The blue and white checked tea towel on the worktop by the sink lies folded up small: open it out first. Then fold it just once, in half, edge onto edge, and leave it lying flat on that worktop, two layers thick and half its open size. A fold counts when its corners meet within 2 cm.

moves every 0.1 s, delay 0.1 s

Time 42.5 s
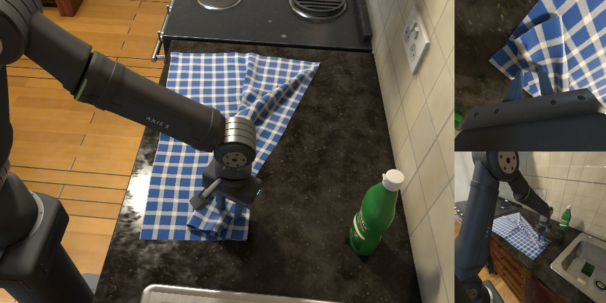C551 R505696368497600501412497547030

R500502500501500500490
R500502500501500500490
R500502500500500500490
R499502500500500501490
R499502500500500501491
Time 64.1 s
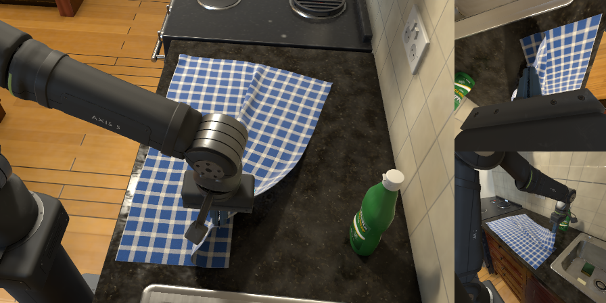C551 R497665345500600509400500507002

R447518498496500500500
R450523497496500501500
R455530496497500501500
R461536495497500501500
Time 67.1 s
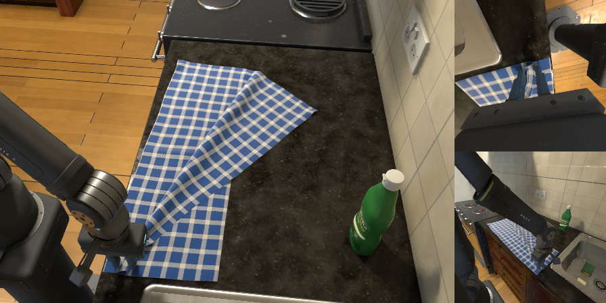C551 R454694336500600500400500509022

R493502501
R488502501
R484501501
R483500502
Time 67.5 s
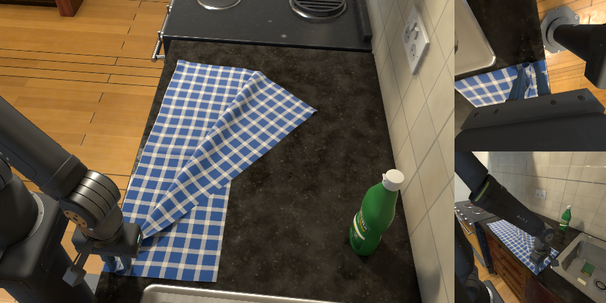C551 R450695336500600500400500509022

R484499502500500500508
R488492501
R493485501
R500480504
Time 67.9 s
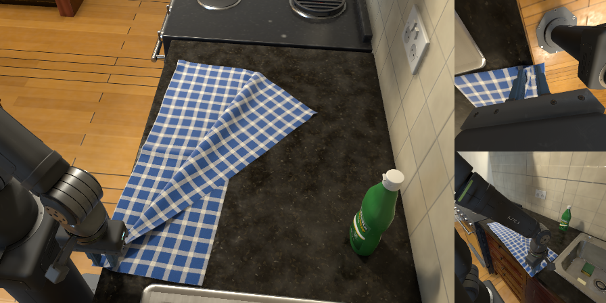C551 R444693337500600500400500509022

R507478508
R517479516501501500500
R527481525501503500500
R537488534501506500500
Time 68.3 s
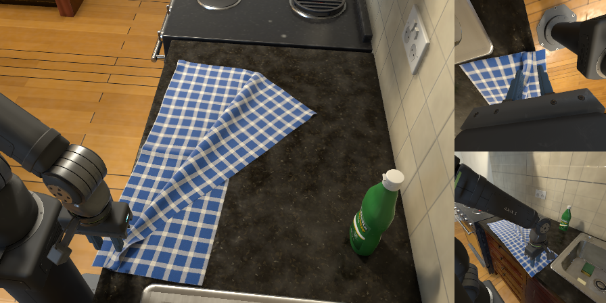C551 R449683342501600500400501510030

R544495541502508500500
R548499544502509499500
R549499545502509499500
R550499546502509499500
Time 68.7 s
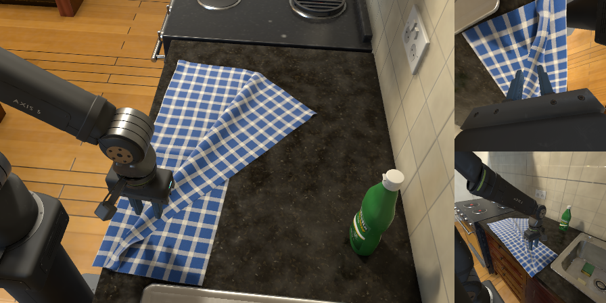C551 R467681360501600501402501522030

R549500544502509499500
R549500545502510499500
R548500544502509499503
R550500546502509499500
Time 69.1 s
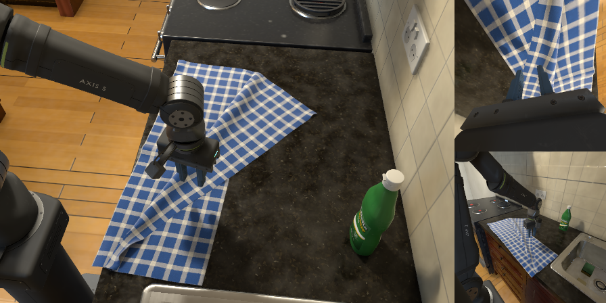C551 R488680380502600503406501535030

R549499544502509499500
R550499545502509498500
R549500545502509498500
R549500545502509499500
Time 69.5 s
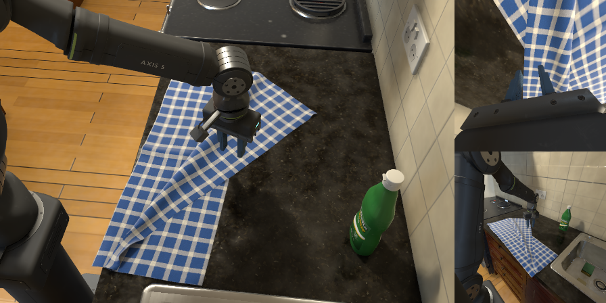C551 R508680400503600504412501547033

R550500544502509499500
R549500543502509499500
R550500545502509499500
R549501544502509498500
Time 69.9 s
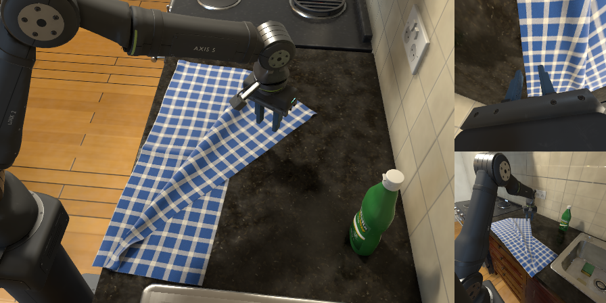C551 R529679420505600506419500559033

R547503542501508498500
R542506537501506499500
R535509531
R527510524501502499500
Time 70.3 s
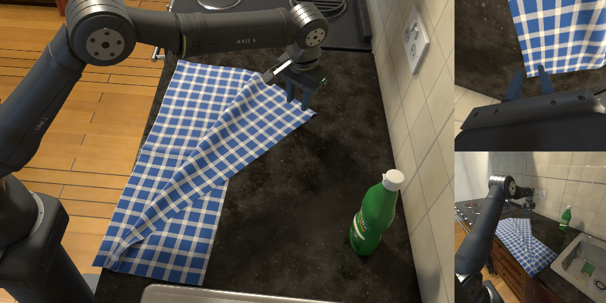C551 R548681437506600507426500567033

R520508517
R516506513
R511505510
R506503505
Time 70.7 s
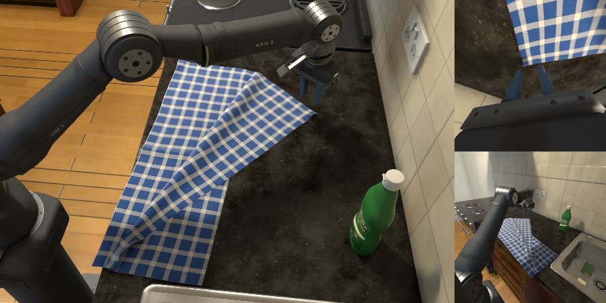C551 R556684445507600507426500568033

hold
hold
hold
R500511497498504504500
R500521495496507507500
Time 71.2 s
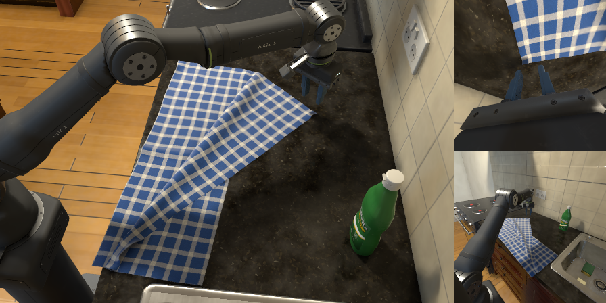C551 R557684446507599507426500568033

R501523496496506507500
R501517497497504504500
R500515498
R500511500
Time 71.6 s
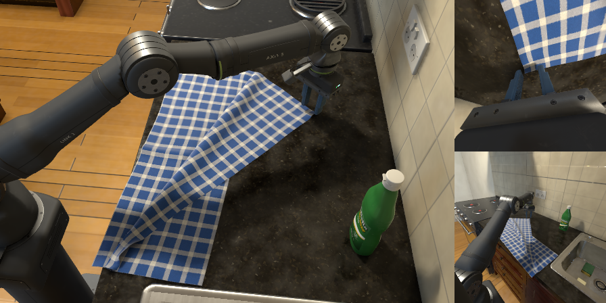C551 R557693444499600502432498574033

R500509500
R500507500
hold
hold
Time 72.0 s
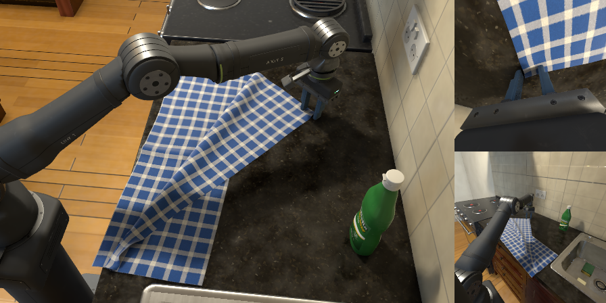C551 R557696444499600502433498574033

R500504500500500500467
hold
hold
hold
hold
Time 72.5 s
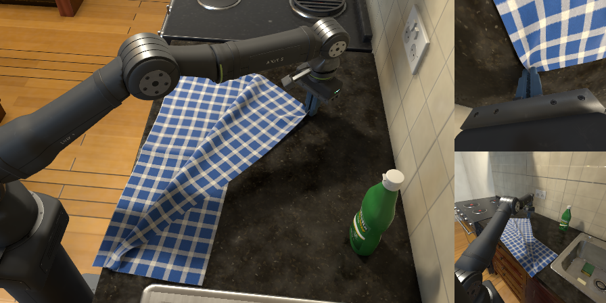C551 R557696444499600502433498574003

R499505499
R499503499
R499499500
R498495501
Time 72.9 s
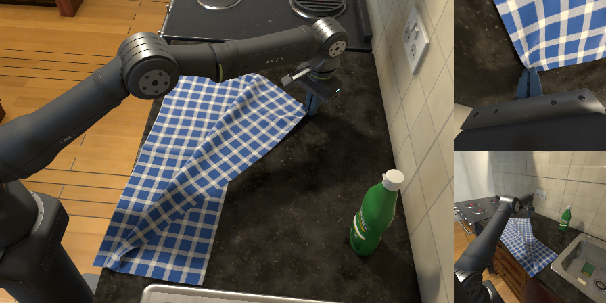C551 R557695444499600502433498574003

R497490502
R498491502
R499493502
hold
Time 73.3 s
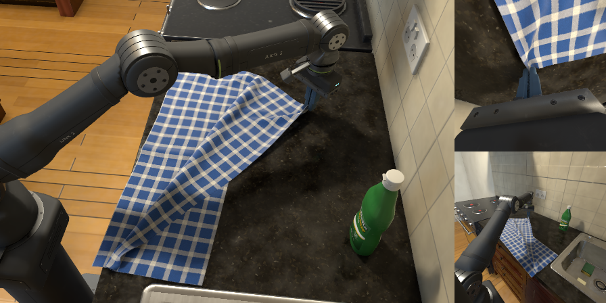C551 R556692445499600502433498574002

hold
hold
R499498500
R493488503500499500500
R486477506500497500500
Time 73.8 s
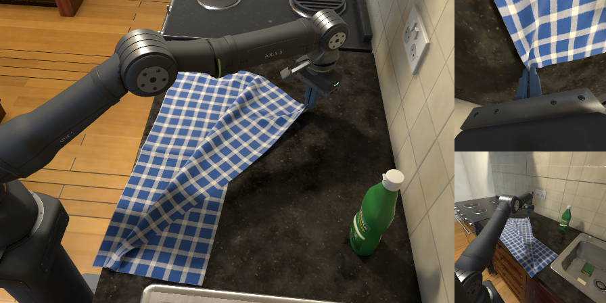C551 R556691445499600502433498574002

R479465509500495500500
R475459511500494500500
R470456514500493500500
R465458517499492501500
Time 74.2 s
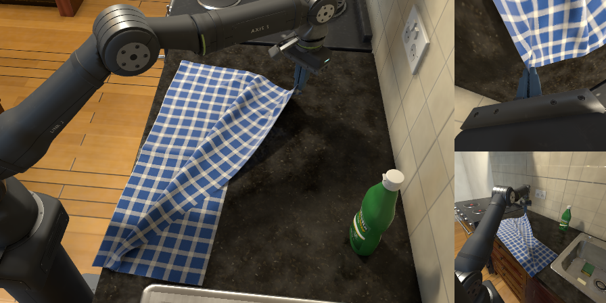C551 R546675450499600502427498568002

R461465520499491501500
R456472524500490500500
R452477526500489500500
R452484527500489500500
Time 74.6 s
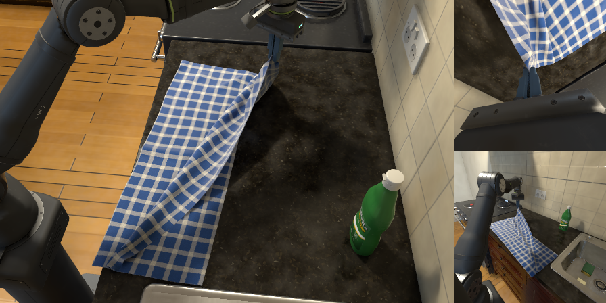C551 R528661458500600501418499558002

R451493528500488500500
R451501528500488500500
R450509529500488500500
R451516528500489500500
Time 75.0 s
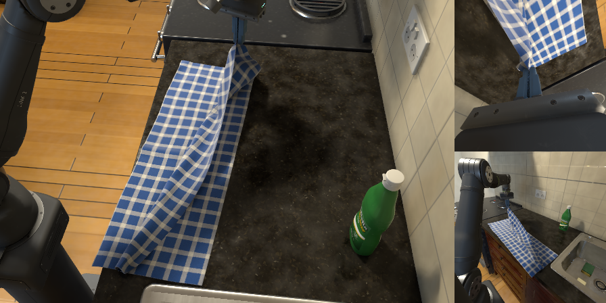C551 R506659470500600501409500542002

R455523526500489500500
R458529525500489500500
R464538523500490500500
R470543520500491500500
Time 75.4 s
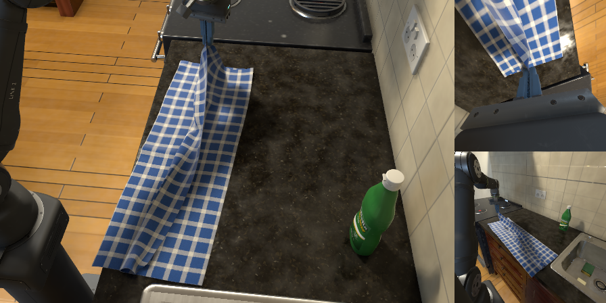C551 R487670481500600500404500527002

R476543517500492501500
R480539515500494500500
R484531513500496500500
R486522511500497500500
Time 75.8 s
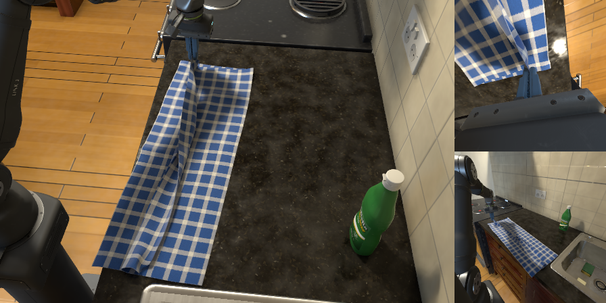C551 R477688488500600500402500517002

R489514508
R491508507
R495504504
hold
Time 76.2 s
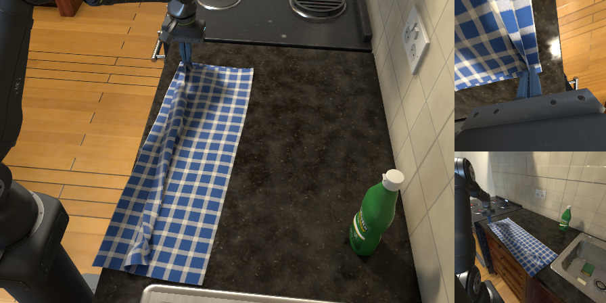C551 R472693491500600499401500515002

R500500500
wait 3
R502500501498500489500
R503499502496500477500
R503498503495499472500
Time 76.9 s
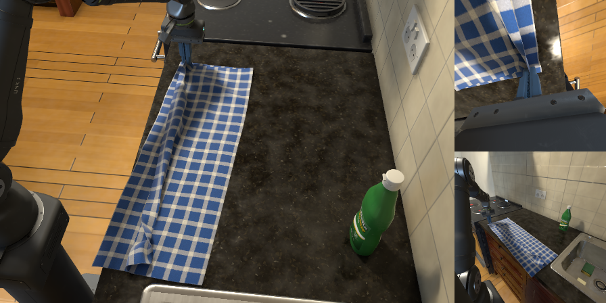C551 R472694491506600498401506516002

R503499503495499472500
R503498504495500472500
R504498504495500472500
R504498504495499472500
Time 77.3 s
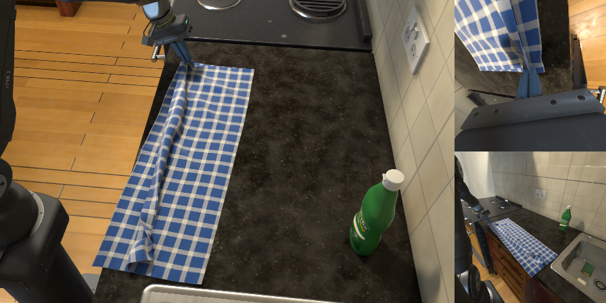C551 R474693493545589492412546514002

R503498504496499474513
R501499503498500483500
hold
hold
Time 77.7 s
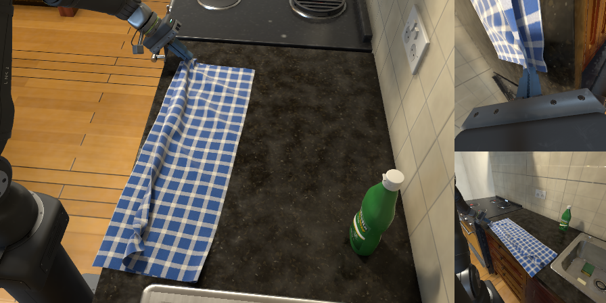C551 R475693494573568489433573510002

hold
hold
hold
hold
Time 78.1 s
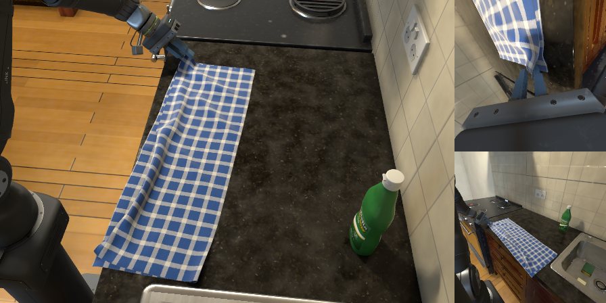C551 R475692494573567489434574510015

hold
R493496501
R485493502500500500503
R478490504
R476488504499500500511
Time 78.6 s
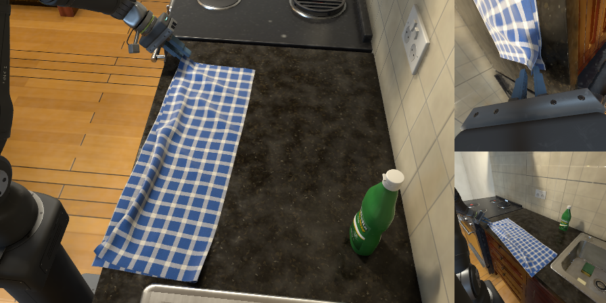C551 R472691494573567489434574510015

R476482505
R482479500500500503533
R501486482503500515500
R521494462505501529535
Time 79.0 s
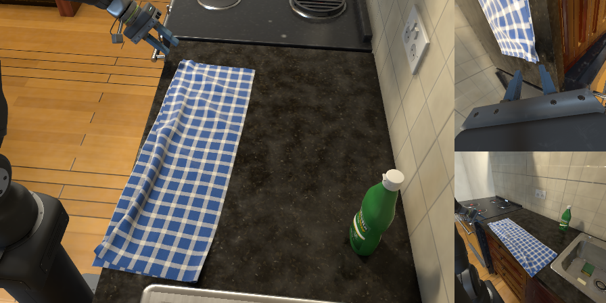C551 R462684496573568489433573510047

R531498453506501536500
R530497454507500537535
R528496455507500536500
R526494457507501534500
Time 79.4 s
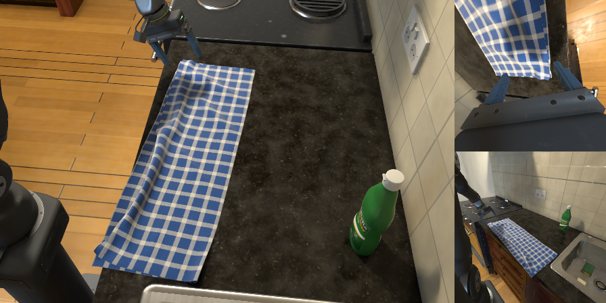C551 R473682478532595494407533514103

R516496465505504521500
R506499470502509508500
R500500468500514501500
R502500458499519500500
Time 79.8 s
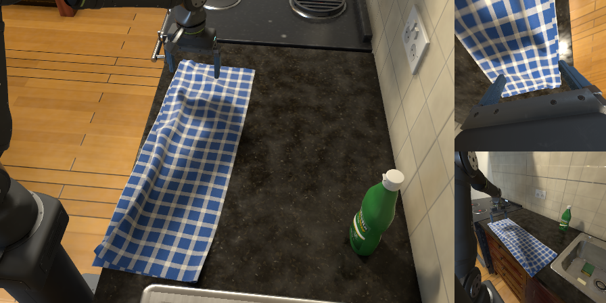C551 R480680462500600500402500522110

R502499450499524500500
R502499442500527500500
R502499437500529500500
R503499436499529500500
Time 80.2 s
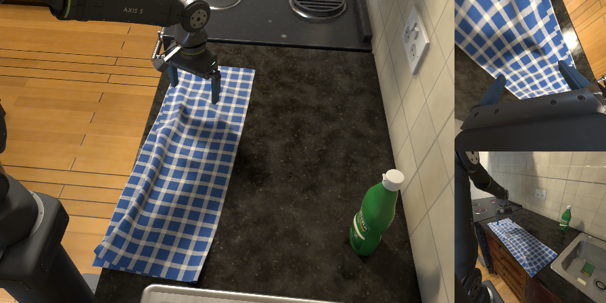C551 R482680441500600501416500554110

R503499436499529500500
R502499438499529500500
R502499437499529500500
R503499437499529500500
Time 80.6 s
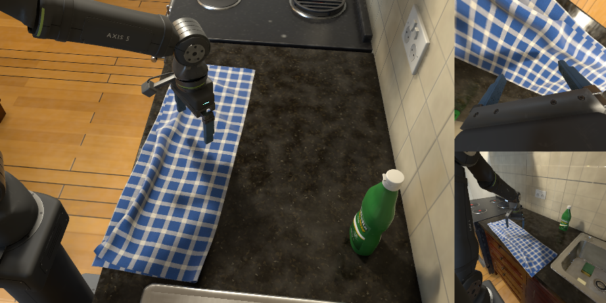C551 R484680413500600500447500585110

R503499436499529500500
R503500438499528500500
R503501437500527500500
R503504439499524500500
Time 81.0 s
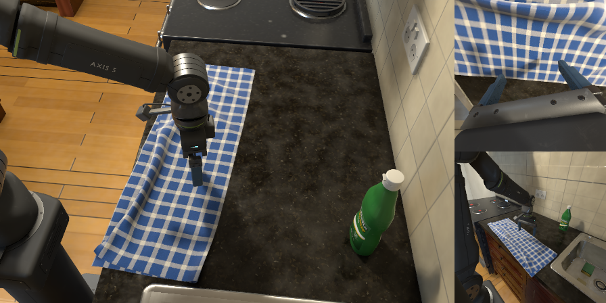C551 R485679385500600500488500599110

R503507446499517500500
R502510457499509500500
R502510467499504500500
R502509475499502500500
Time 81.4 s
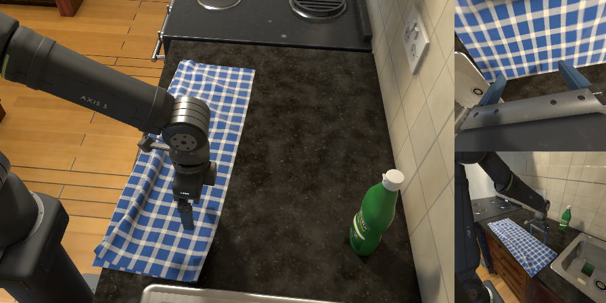C551 R487682363500600501514499599110

R501507481
R500505486500501500500
R500503493
hold
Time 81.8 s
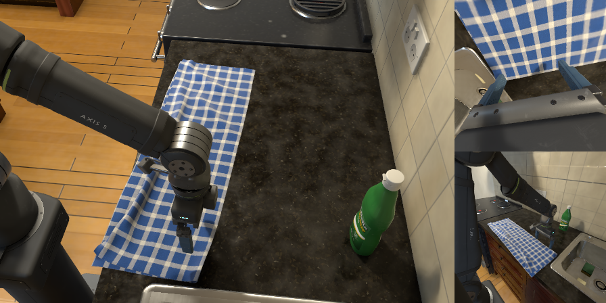C551 R487685354500600500517500599110

R501500500
hold
R500500500
hold
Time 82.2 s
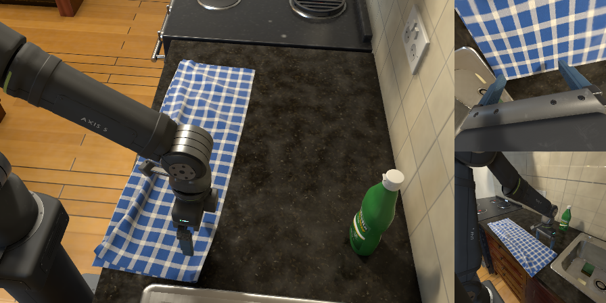C551 R488685353500600500517500599110

R500502500
R500511500
R500521500
R500522500
R500517500
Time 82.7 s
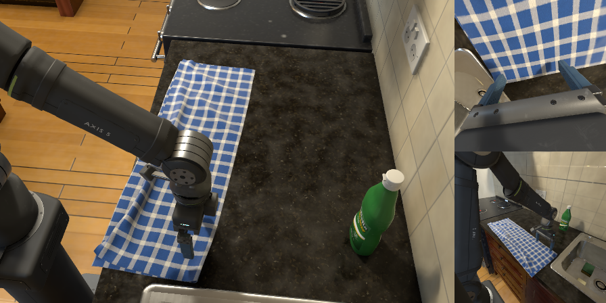C551 R488690353500600500517500599110

R500512500
R501509500
R505505501499499500500
R509501501500497500500
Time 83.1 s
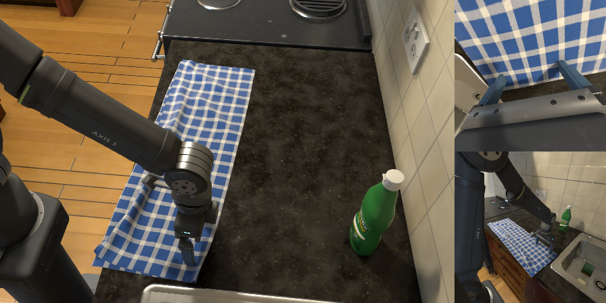C551 R488696353500600500517500599110

R515502502500496500500
R518502502500496500500
R519501502500496500500
R519502501500496500500
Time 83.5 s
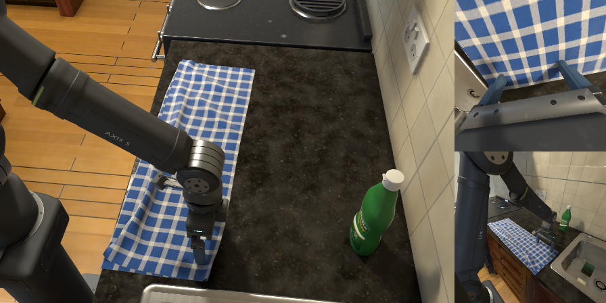C551 R493696354500600500512500599110

R517502501500496499500
R513501501500497499500
R508502501500498500500
hold
